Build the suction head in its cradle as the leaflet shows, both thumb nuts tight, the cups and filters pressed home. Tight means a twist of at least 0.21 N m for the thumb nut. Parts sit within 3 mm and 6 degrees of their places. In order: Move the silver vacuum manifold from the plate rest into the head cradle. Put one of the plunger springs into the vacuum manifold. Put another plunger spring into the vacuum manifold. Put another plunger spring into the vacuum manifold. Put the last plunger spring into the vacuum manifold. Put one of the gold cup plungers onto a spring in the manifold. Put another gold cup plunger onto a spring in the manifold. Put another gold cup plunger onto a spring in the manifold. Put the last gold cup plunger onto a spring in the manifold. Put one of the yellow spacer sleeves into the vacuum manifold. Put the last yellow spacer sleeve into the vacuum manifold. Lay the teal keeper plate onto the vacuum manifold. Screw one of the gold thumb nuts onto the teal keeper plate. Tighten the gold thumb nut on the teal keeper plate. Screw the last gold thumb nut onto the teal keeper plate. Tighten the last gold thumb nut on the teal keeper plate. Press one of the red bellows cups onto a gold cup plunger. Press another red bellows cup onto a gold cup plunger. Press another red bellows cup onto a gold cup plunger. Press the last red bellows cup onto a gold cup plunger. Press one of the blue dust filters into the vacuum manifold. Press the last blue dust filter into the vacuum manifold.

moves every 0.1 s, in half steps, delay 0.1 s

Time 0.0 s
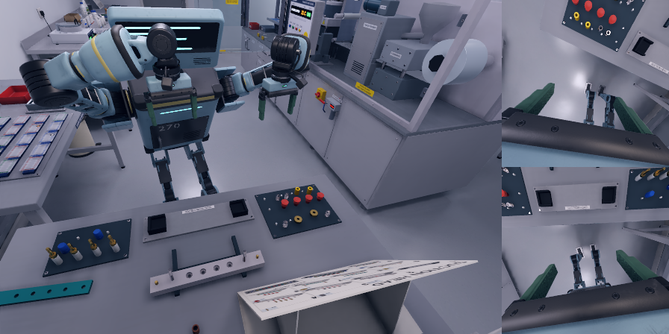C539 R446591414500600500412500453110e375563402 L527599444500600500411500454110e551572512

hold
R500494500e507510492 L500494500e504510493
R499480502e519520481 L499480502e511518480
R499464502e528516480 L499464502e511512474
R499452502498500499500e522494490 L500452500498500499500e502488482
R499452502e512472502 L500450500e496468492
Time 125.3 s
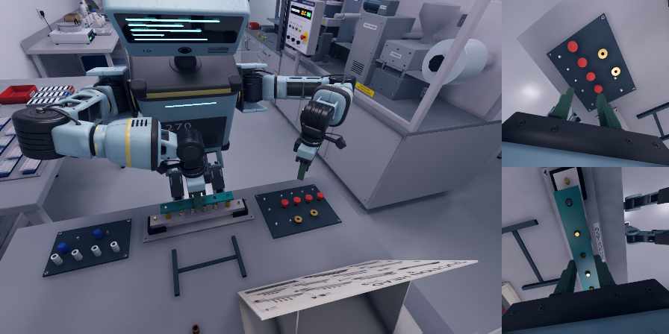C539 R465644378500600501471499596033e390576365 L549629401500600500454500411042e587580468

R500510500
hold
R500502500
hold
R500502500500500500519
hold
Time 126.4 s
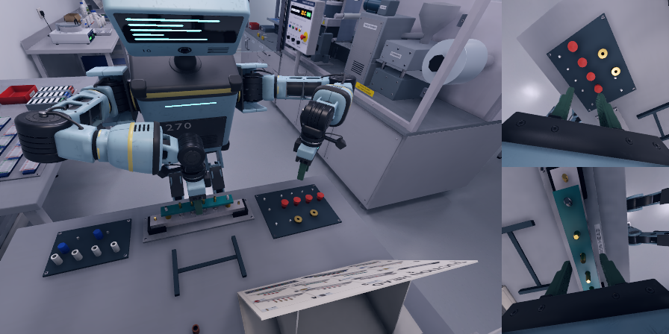C539 R464647378500600501471499596052e390577365 L549629401500600500454501411042e587580468

hold
hold
hold
hold
R500480500
R498460500
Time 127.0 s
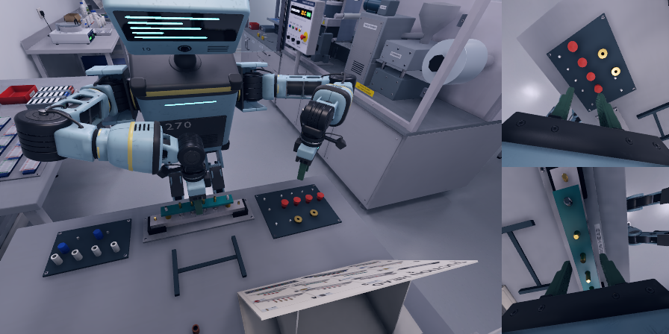C539 R465647378500600501471499596052e390577365 L549629401500600500454500411042e587580468

R481454495500494500500
R459456490500486500500 L500500498
R433464481500480500500 L499504489500492500500
R413472476500476500500 L497508479500482500500
R404478473500474500500 L496514468500474500500
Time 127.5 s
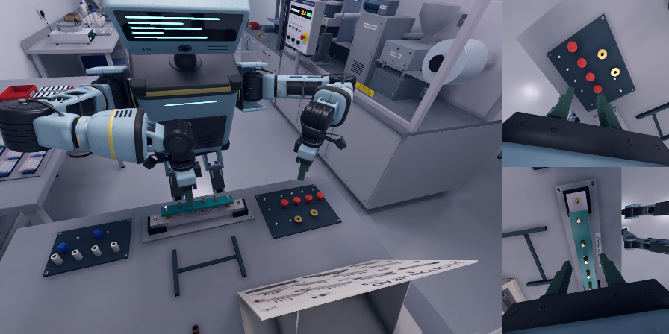C539 R456636376500600500462500592052e380572366 L549630400500600500456500410042e587580467

R402482473500474500500 L495518462500468500500
R402486473500474502500e399502530 L496522460500464500500
R402488473500474502500e408500536 L498524460500462500500
R401490475501474502500 L497526462498464500500
R402490473500474500500 L497528464498464500500
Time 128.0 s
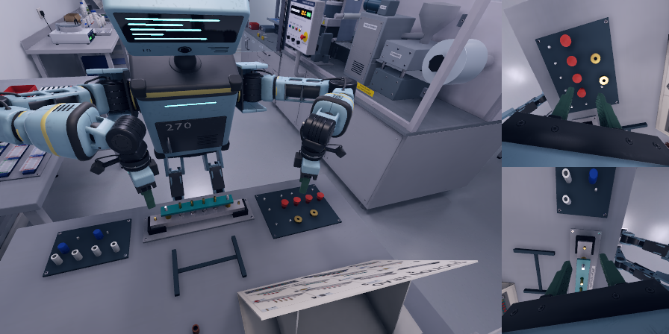C539 R429631368500600500440500580052e352572372 L549635390500600501485501401042e585581458

R400492472500474500500 L496532466500464500500
R400494472500474502500 L498536468500464500500e489502472
R400496472500474502500 L499538473499464498500e489506472
R402496473500474502500e438518558 L498540477499464498500e492514482
R406498474500476502500 L498542485500466500500e494518484
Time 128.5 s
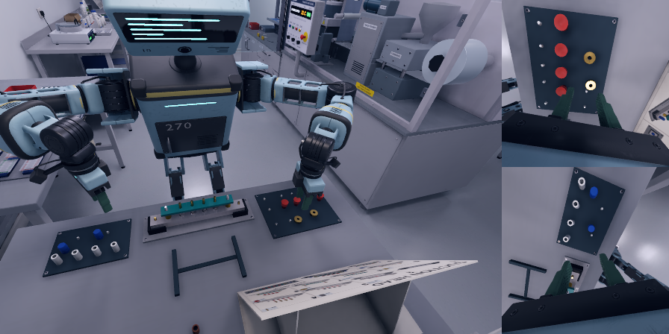C539 R401629361500600500422500563052e329578387 L548644381500600500520500402042e582583450

R415498476500478502500 L499538487500468500500e495512488
R434504483500482500500 L500534494500474500500
R456504487500488500500 L500520498498482500500
R479504495 L500512500
R494500499
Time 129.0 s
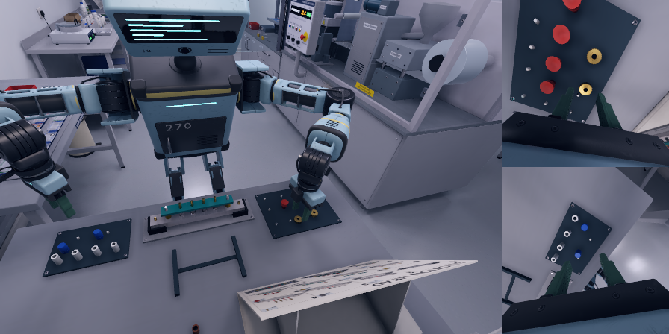C539 R381629355501600500412500547052e318582399 L547653378500600500545500411042e581587447

hold
hold
hold
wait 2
L500516500
L500532500
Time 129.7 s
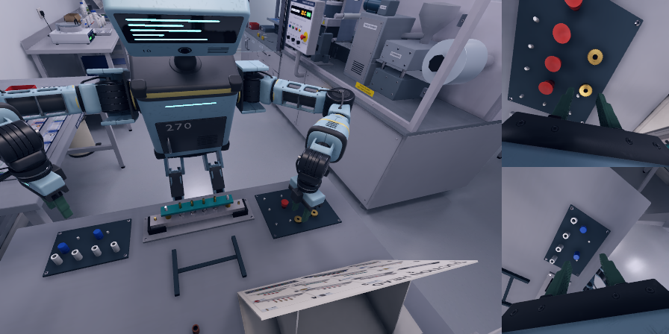C539 R380629355500600500412500547052e318583399 L547654378500600500546499411042e581587447

L500536498
L499530498
L498518500
hold
hold
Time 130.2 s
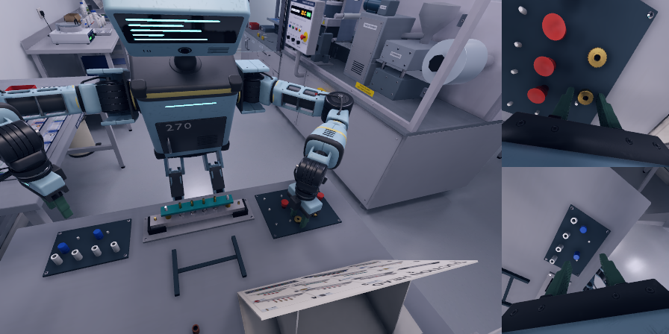C539 R380629355500600500412500547052e318583399 L547662378500600500546500411042e580590446

L500500500500500500460
L500500500500500500460
L500500500500500500461
hold
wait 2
L500480500500498500500
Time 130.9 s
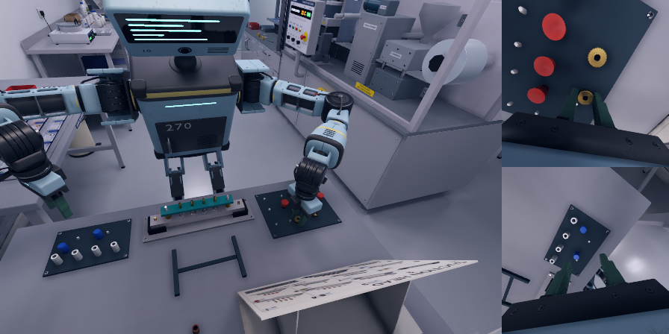C539 R380629355500600500412500547052e318583399 L547662378500600500546500411027e580590446

L496456501500496500500
L477434502500492502500
L455426505502486500500
L436428506502484500500e487462480
L421440511500486500500
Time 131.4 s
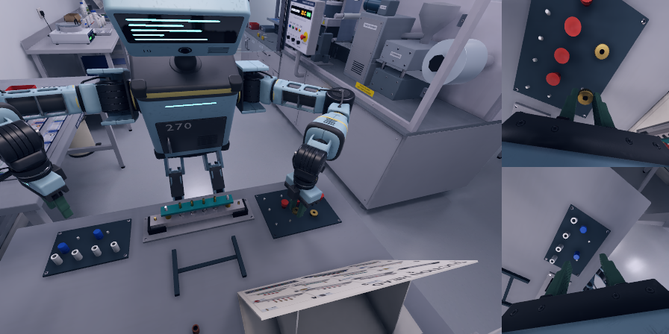C539 R380629355500600500412500547052e318583399 L542649378500600500552500414027e580586446

L415452511500486500500
L410460512502484500500
L406466511502484500500
L404472513500484500500e462472455
L402476512500484500500
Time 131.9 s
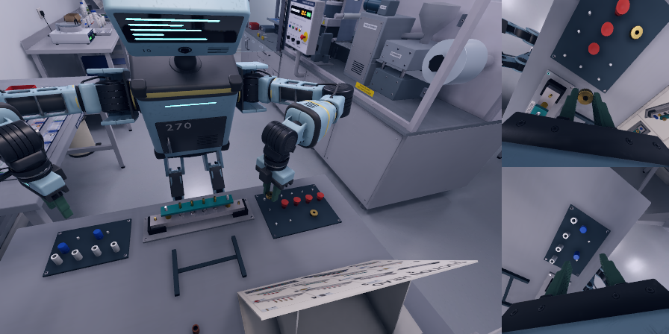C539 R380629355500600500412500547052e318582399 L519636381500600500563500423027e573578436

L404480513500486500500
L408486512500486502500
L417492512500486502500
L436500508500490500500
L460508504500494500500
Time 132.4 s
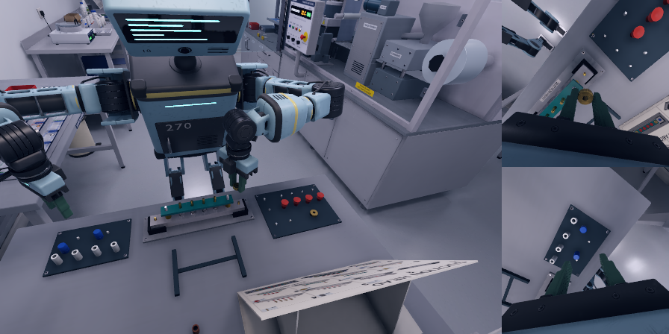C539 R380629355500600500412500547052e318583399 L493631385500600500574500433027e560573423

L481508503
hold
R500500500
hold
hold
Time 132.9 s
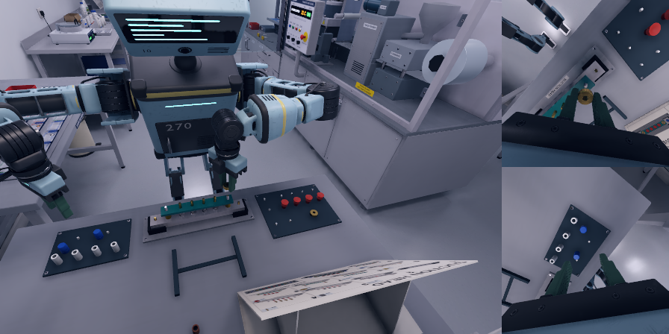C539 R380629355500600500412500547052e318583399 L488632386500600500576500435027e557573420

hold
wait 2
L500516500
L500534500
L500538500
L502534500e500512498
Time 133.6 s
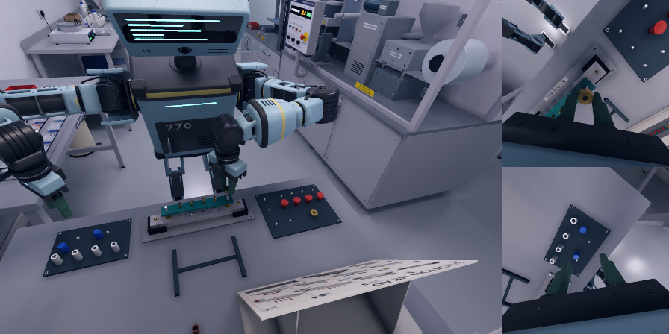C539 R380629355500600500412500547052e318583399 L488637385500600500576500435027e557575420

L502528500
L500520500
L500512500
hold
hold
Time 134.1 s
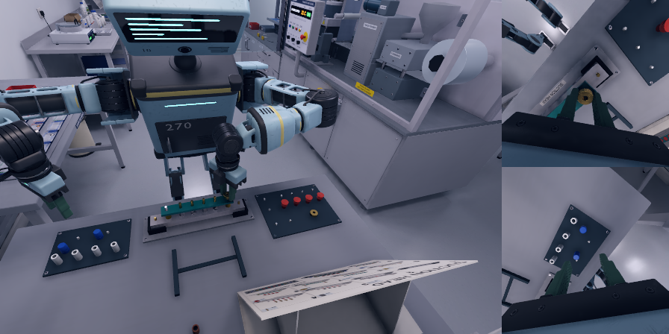C539 R380629355500600500412500547052e318582399 L488643386500600500576500435027e557578419

L500500500500542500500
L500500500500584500500
L500500500500596500500
L500500500500598500500e502502500
L500500500500598502500
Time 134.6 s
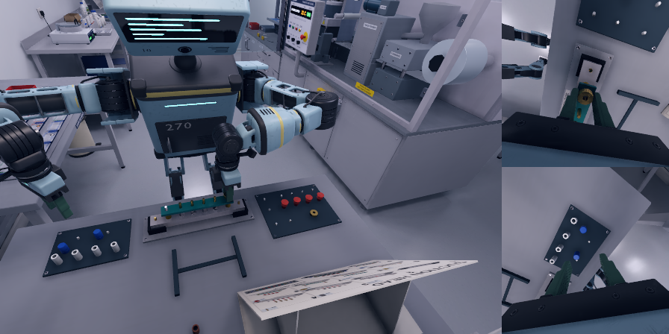C539 R380629355500600500412500547052e318582399 L488643385500600500526500404027e557579419

L500500500500598500500
L500500500500598500500
L500500500500600500500e500502500
L500500500500600500500
L500500500500600500500
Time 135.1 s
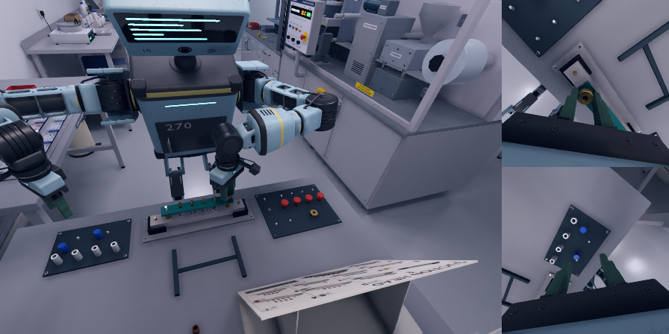C539 R380629355500600500412500547052e318582399 L488643385500600500437500422027e557581419

L500500500500598500500
L500500500500598500500e502502500
L500500500500600500500
R500500500 L500502500500600500500
L500502500500598500500e500502500
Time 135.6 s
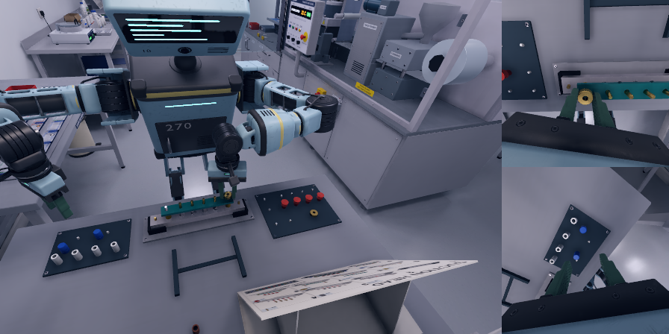C539 R380629355500600500412500547052e318583399 L488643385500600499400500505027e557582419

L500502500500598500500
L500502500500600500500
L500502500500594500500
L500502500500556500500
L500500500500520500500
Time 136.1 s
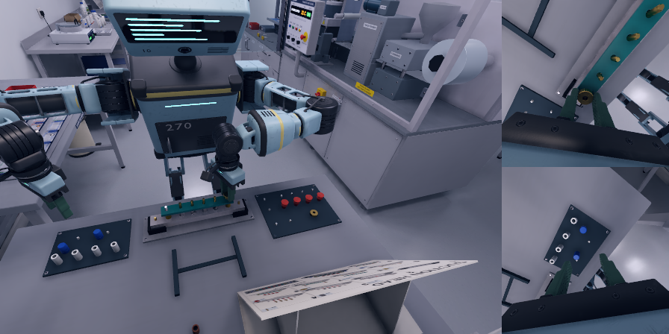C539 R380630355500600500412500547052e318583399 L488643385500600499441501580027e557584419

hold
hold
L500502500500482500510
L500502500502460500508e500494500
L500500500502432500500
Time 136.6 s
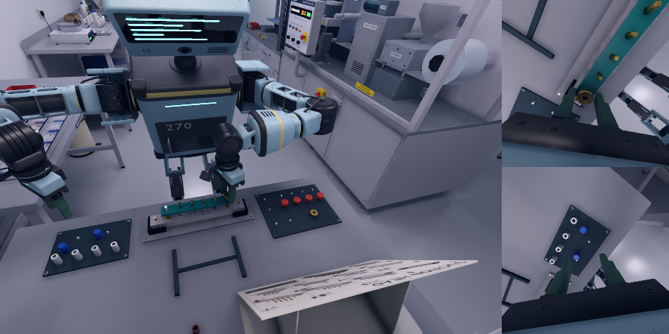C539 R380629355500600500412500547052e318583399 L488643385500600499436501577036e557584419

L500498500500408500500
L500498500500396500500
L500500500500394500500e501490502
L500500500500394500500
L500500500500394500500
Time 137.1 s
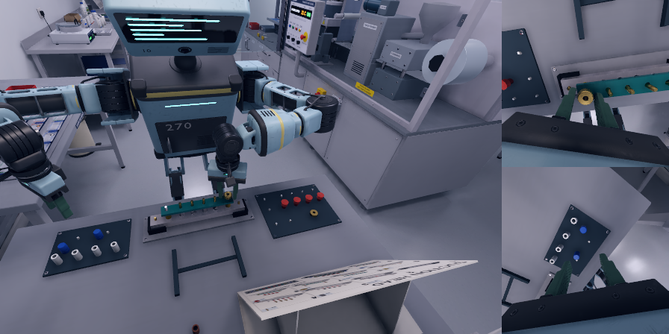C539 R380629355500600500412500547052e318582399 L488643385500600500400500498035e557582419

L500502500500394500500
L500500500500396500500e498492500
L500500500500396500500
L500500500500394500500
L500498500500394500500
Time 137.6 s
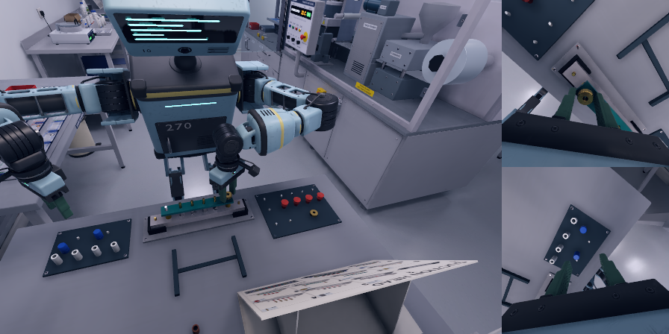C539 R380629355500600500412500547052e318583399 L488643385500600500449500414035e557581419

L500500500500396500500e496492499
L500500500500396500500
L500500500500396500500
L500500500500394500500e498492500
L500500500500394500500
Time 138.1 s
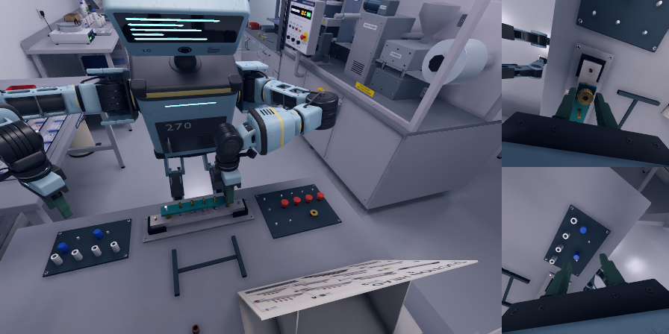C539 R380630355500600500412500547052e318582399 L488643385500600500545500410035e557580419

L500500500500396500500
L500498500500396500500e500488502
L500500500500394500500
L500500500500394500500
L500502500502394500500e496492499
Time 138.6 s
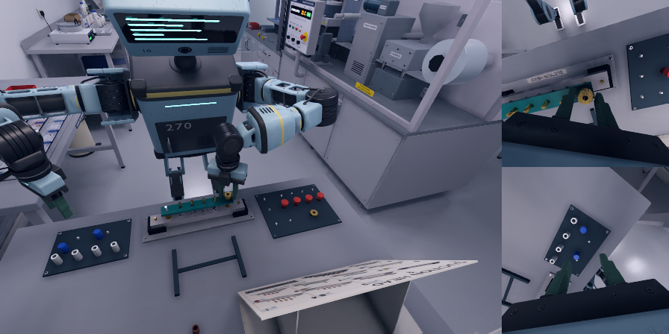C539 R380629355500600500412500547052e318583399 L488643385500600499599500490035e557577419

L500500500500396500500
L500500500500396500500
L500500500500394500500
L500500500500394500500e498484501
L500500500500394500500
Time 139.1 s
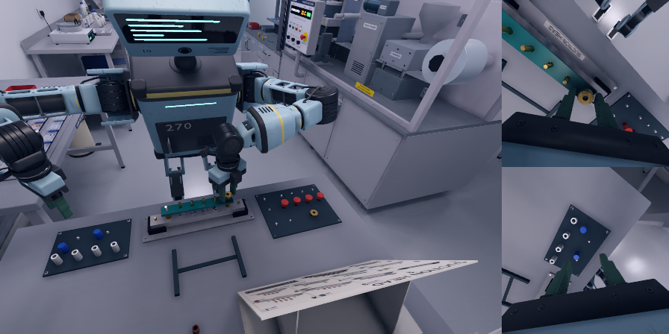C539 R380629355500600500412500547052e318583399 L488643385500600499562501579035e556575419

L500500500502396500500
L500500500502404500500
L500500498500440500500
L500500500500478500500
hold
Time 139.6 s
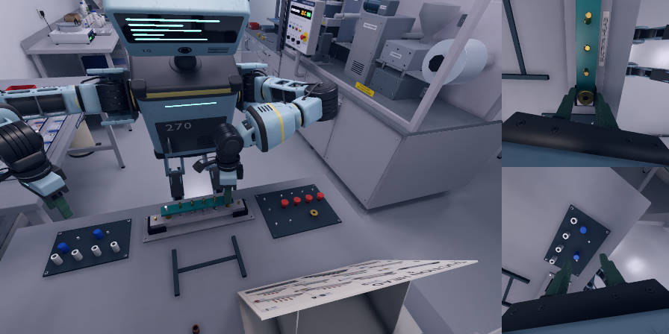C539 R380630355500600500412500547052e318583399 L488643385500600499490501599035e556573419

hold
L500500500500520500465
L500500500500542500500
L500500500500568500500e502502500
L500500500500592500500
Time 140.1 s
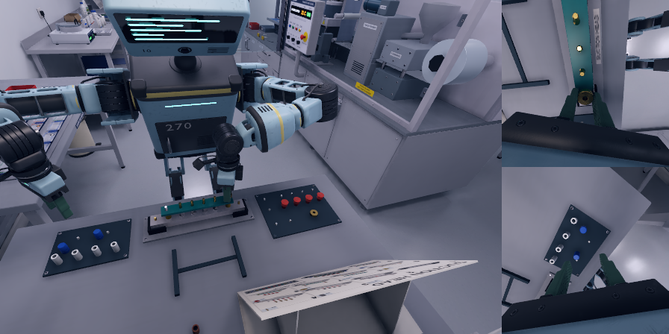C539 R380629355500600500412500547052e318583399 L488643385500600500511500599027e556573419

L500500500500602500500
L500500498500604500500
L500500498498606500500e504506501
L500500500498606500500
L500500500500606500500
